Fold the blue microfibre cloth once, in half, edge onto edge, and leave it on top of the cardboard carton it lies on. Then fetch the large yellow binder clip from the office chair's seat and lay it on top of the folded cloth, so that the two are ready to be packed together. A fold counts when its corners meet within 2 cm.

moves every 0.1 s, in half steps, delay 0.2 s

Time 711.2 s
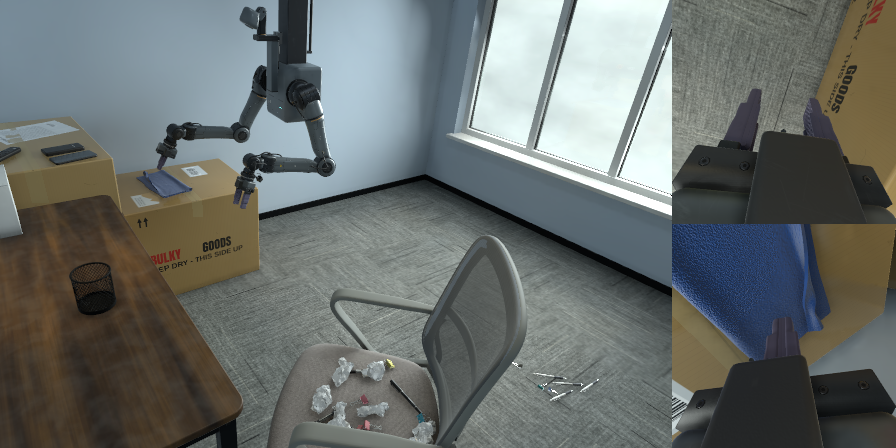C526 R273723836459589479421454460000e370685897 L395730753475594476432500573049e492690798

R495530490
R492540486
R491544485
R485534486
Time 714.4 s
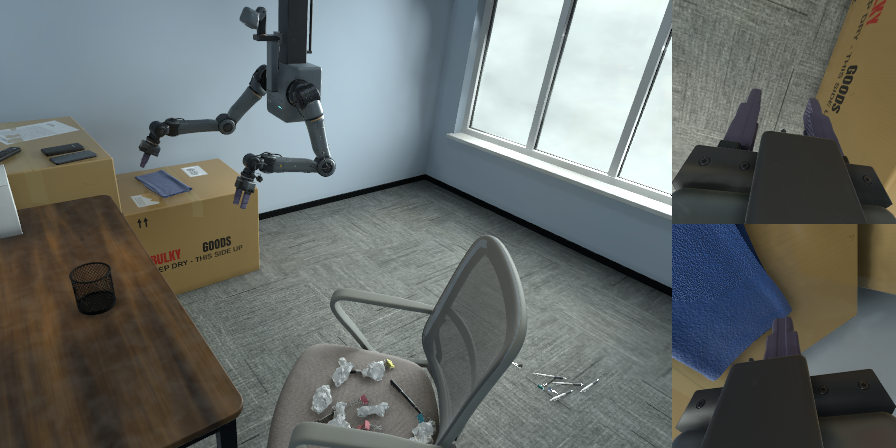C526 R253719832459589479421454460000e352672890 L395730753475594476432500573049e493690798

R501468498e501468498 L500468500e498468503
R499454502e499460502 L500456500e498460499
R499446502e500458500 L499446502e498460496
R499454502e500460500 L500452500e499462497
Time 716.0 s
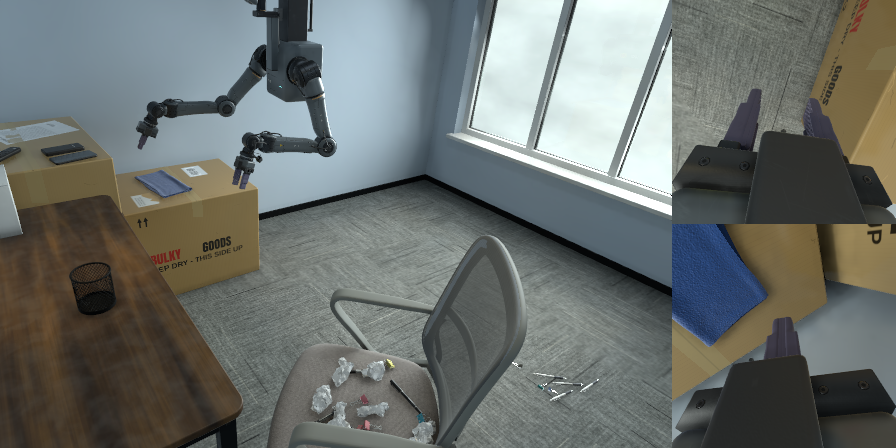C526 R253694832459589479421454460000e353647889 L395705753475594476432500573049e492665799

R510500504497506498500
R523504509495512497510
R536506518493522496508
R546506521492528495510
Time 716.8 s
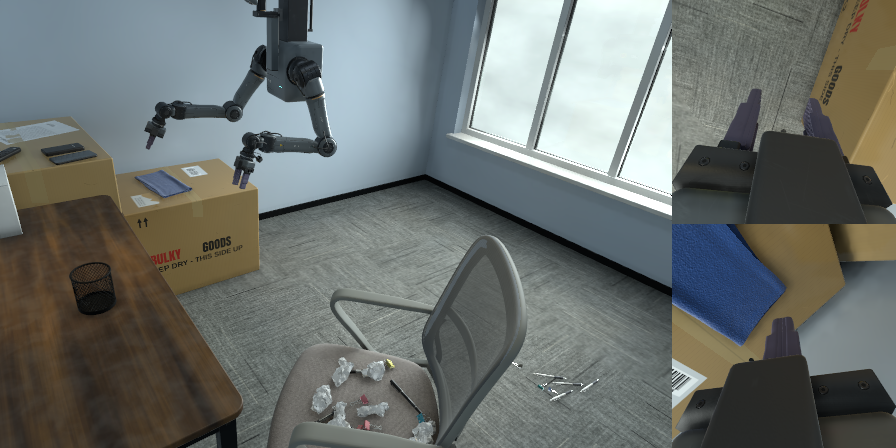C526 R263695837458589482412455482006e363655893 L395705753475594476432500573049e492665798

R554510524488532493500
R554510524490532494504
R552508523491532492500
R551506524489530491504
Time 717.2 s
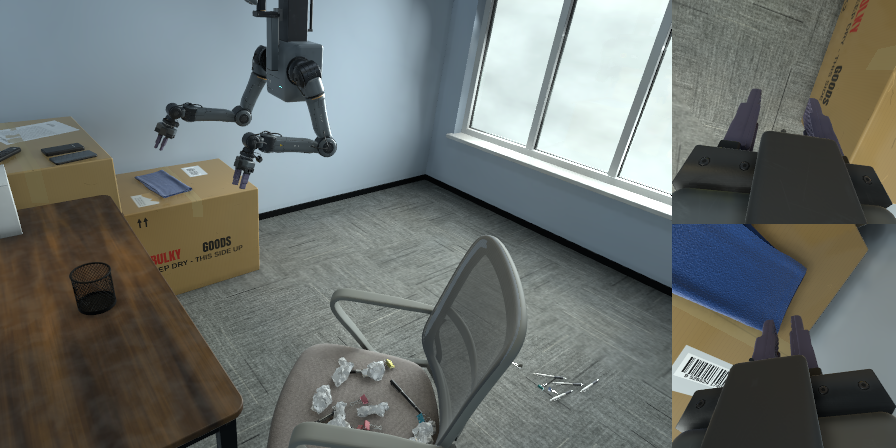C526 R275697842459590483409460509017e375661897 L395705753475594476432500573049e492665798

R552508523488530493500
R552510523490532494504
R554508524490532494500
R551508524490532494504
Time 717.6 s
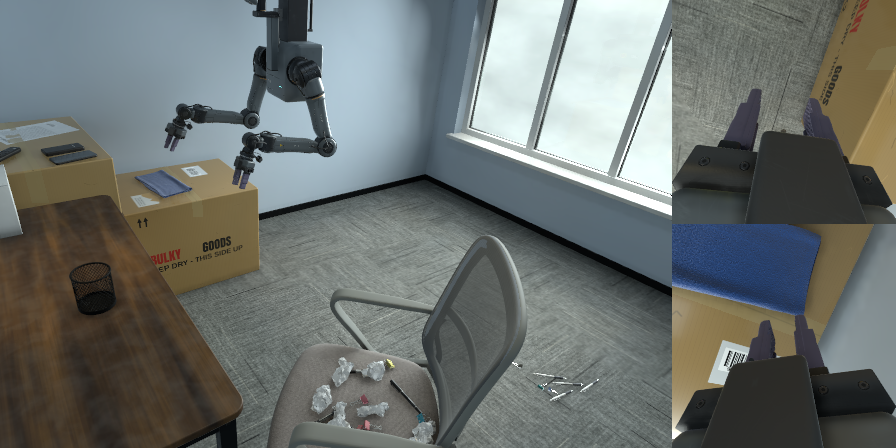C526 R287699847460591485412467534025e385665901 L395705753475594476432500573049e492665798

R551508524488532493500
R554508524489532491504
R555508522489532491500
R552508523490532494504
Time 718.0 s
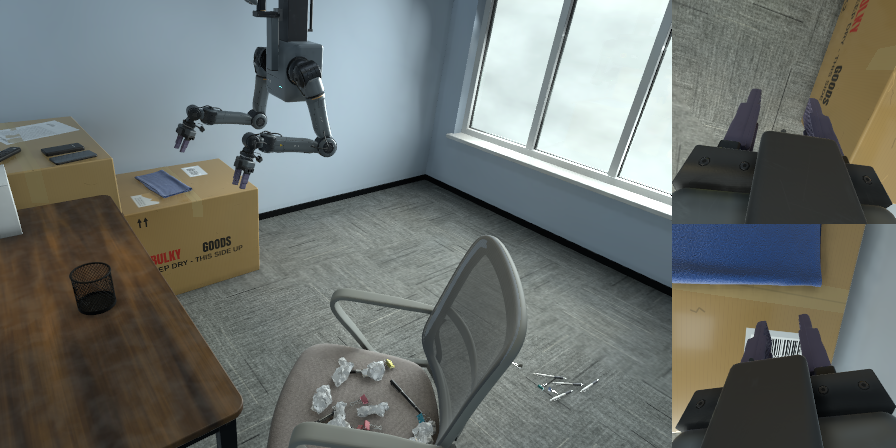C526 R299701853461591487422475558033e394667908 L395705753475594476432500573049e492665798

R552510523490532494500
R552510523488530493504
R554508524488530493500
R554508524491532492503
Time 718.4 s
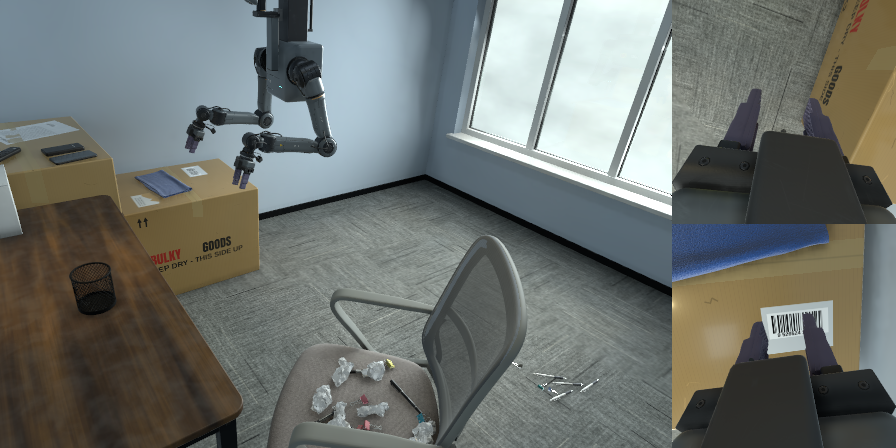C526 R311702858463592489438485577041e402667916 L395705753475594476432500573049e492665798

R550508522491530492500
R544506520490528494500
R535506515492522495500
R524504510495514497500
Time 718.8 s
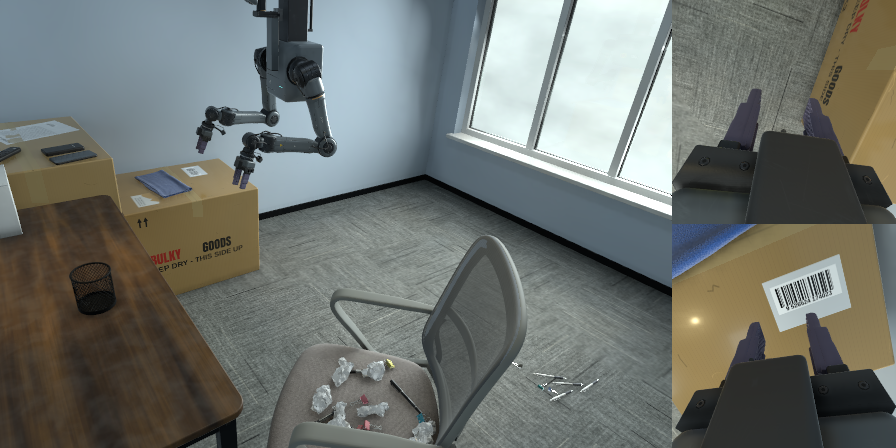C526 R322704863466593489458495591048e410666923 L395705753475594476432500573049e492665798

R511502505
R502500501500502500500
hold
hold
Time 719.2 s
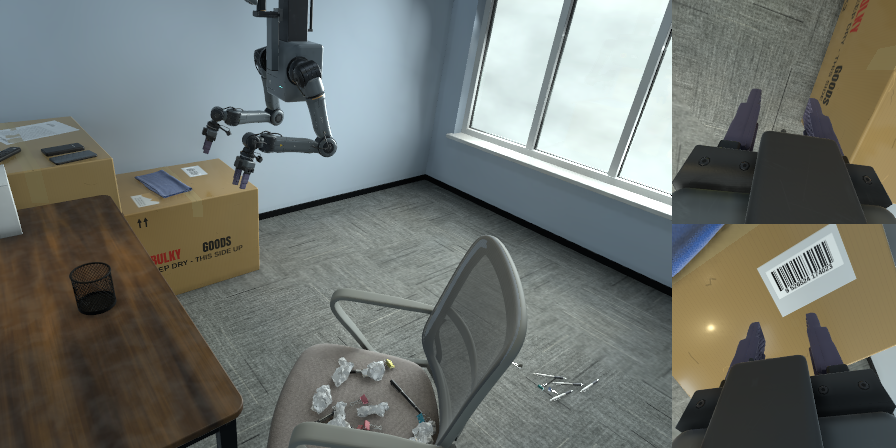C526 R328705865467594489469500595048e414665926 L395705753475594476432500573049e492665798

E502500
E514496
E538489
E568479
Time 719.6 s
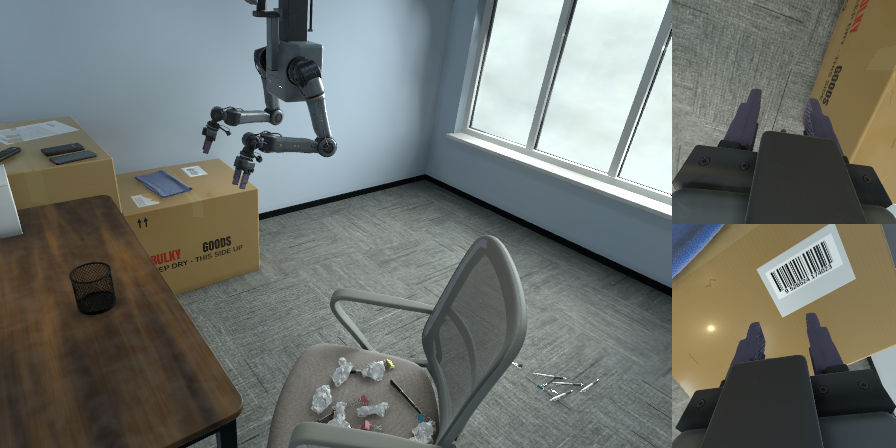C526 R328705865467594489470500595048e414665926 L395705753475594476432500573049e492665798

E598470
E623463
E642458
E653455
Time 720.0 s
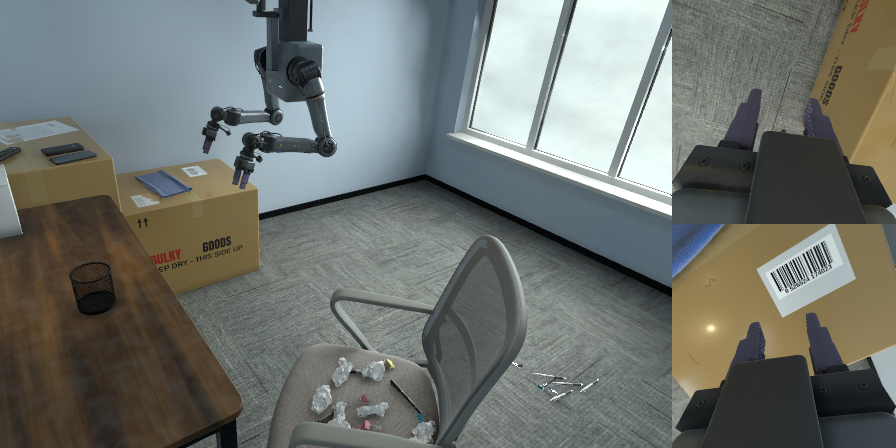C526 R328705865467594489470500595048e414665926 L395705753475594476432500573049e492665798

E654454
E646456
E630461
E606468
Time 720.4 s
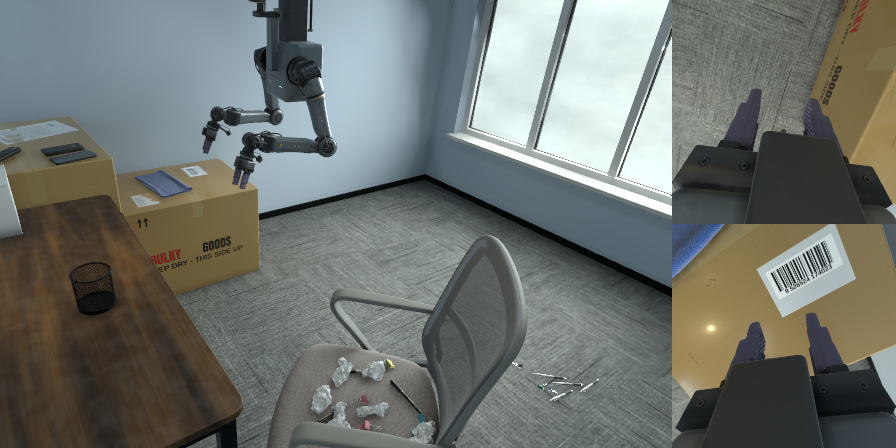C526 R328705865467594489470500595048e414665926 L395705753475594476432500573049e492665798

E576477
hold
hold
hold
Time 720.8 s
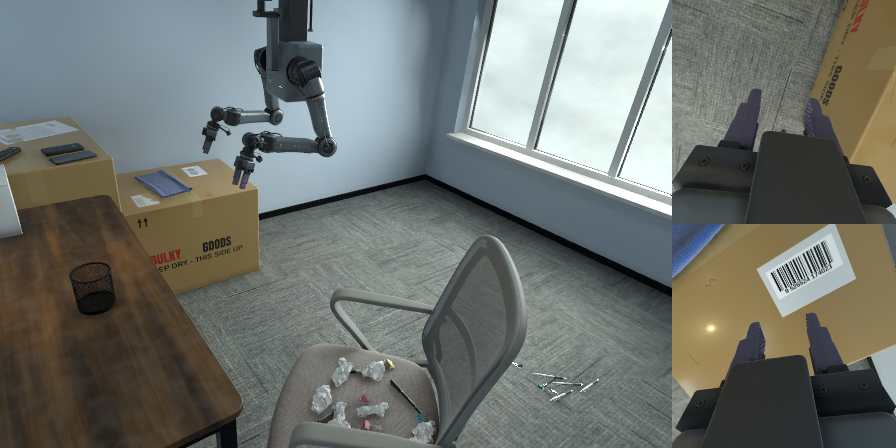C526 R328705865467594489470500595048e414665926 L395705753475594476432500573049e492665798

hold
hold
hold
hold
E498501
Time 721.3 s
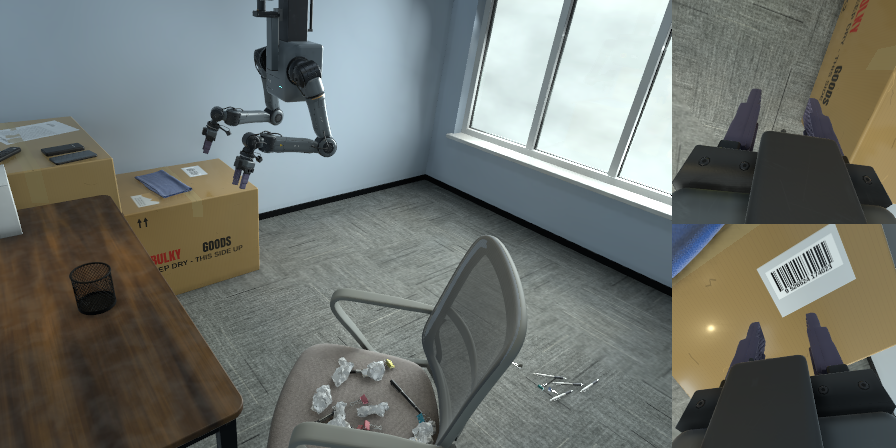C526 R328705865467594489470500595048e414665926 L395705753475594476432500573049e492665798

E485504
E460511
E429519
E399527
E374534
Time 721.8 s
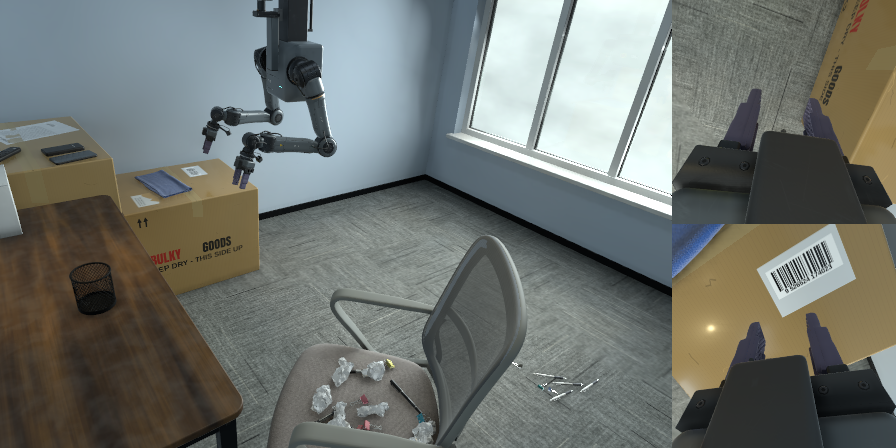C526 R328705865467594489470500595048e414665926 L395705753475594476432500573049e492665798

E356539
E346541
E345541
E353539
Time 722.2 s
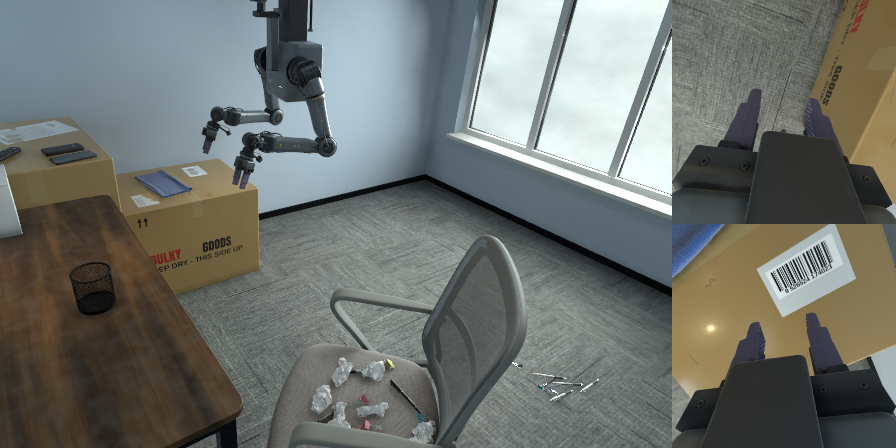C526 R328705865467594489470500595048e414665926 L395705753475594476432500573049e492665798

E370535
E394528
E425520
E457512
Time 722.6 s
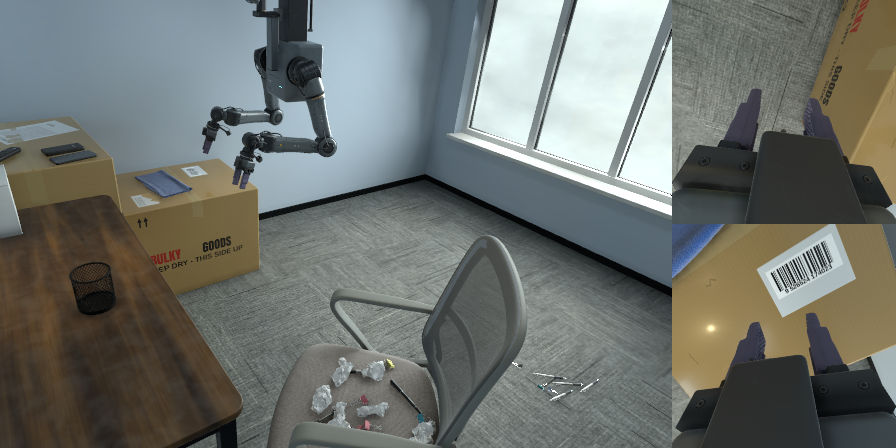C526 R328705865467594489470500595048e414665926 L395705753475594476432500573049e492665798

hold
hold
hold
hold
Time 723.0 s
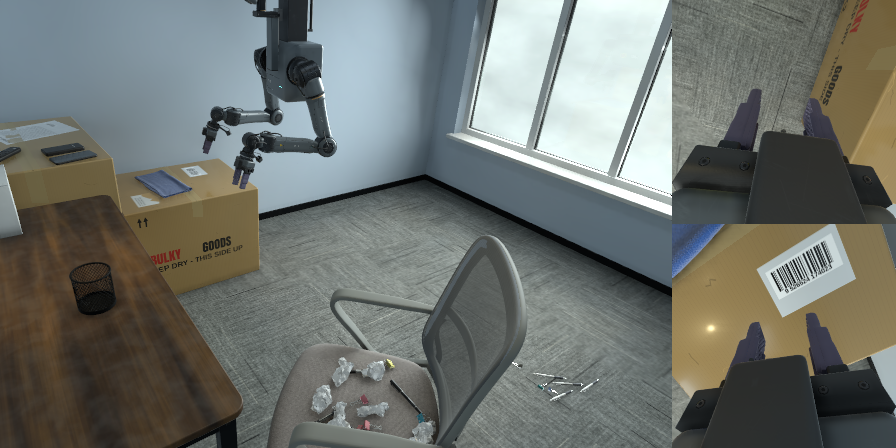C526 R328705865467594489470500595048e414665926 L395705753475594476432500573049e492665798

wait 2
L500498500
R500492500e498492496 L500490500e498492503
R500476500e498478496 L500478500e498476503
R500462500e498464499 L500464500e499464502
R499454502e494458506 L500454500e499460497
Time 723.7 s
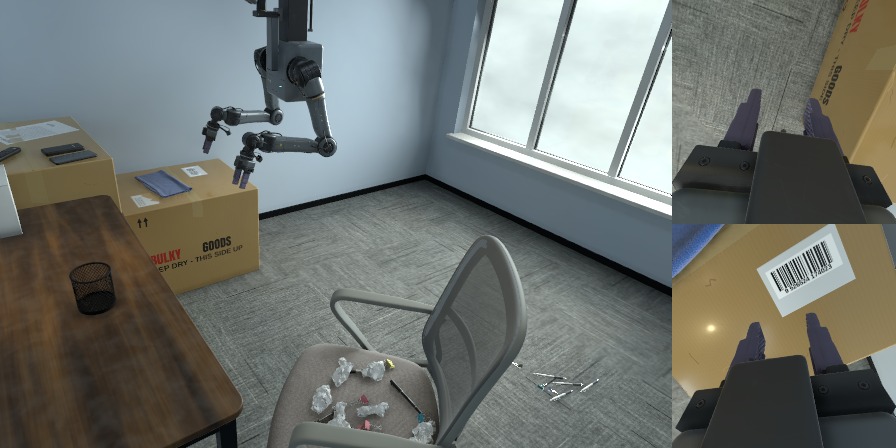C526 R328704865467594489470500595048e413665926 L395704753475594476432500573049e492664798

R500452500e492458509 L500450500e499460497
R500454500e494460506 L500454500e498462499
R500460500e497462501 L500460500e498462499
R500464500e501462498 L500462500e498462499
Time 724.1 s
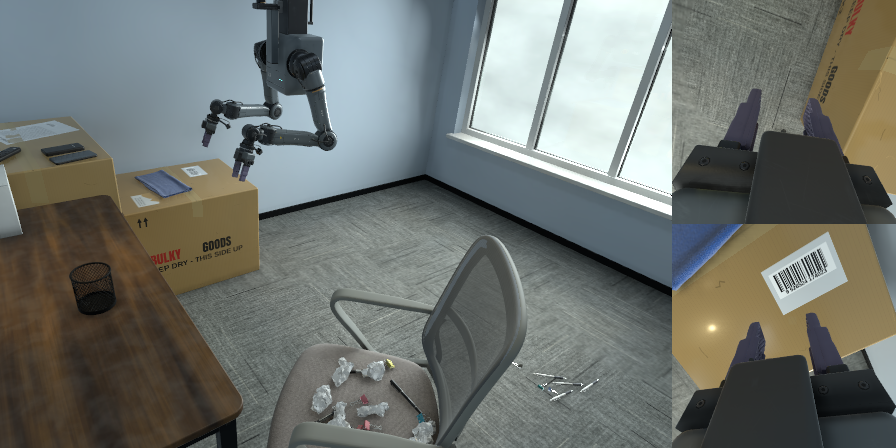C526 R328694865467594489470500595048e412656927 L395694753475594476432500573049e492655798

R500464500e504462498 L500464500e499462502
R500464500e501462498 L500464500e499462502
R500462500e501462498 L500464500e500462500
R500462500e501462498 L500462500e498462499
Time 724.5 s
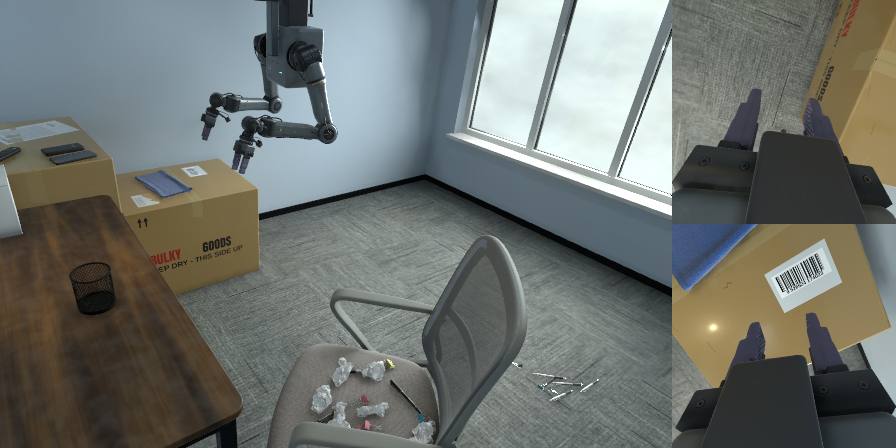C526 R328685865467594489470500595048e412647927 L395685753475594476432500573049e492647798

R500470500e509462493 L500468500e499462502
R500484500e513470489 L500482500e500470504
hold
hold
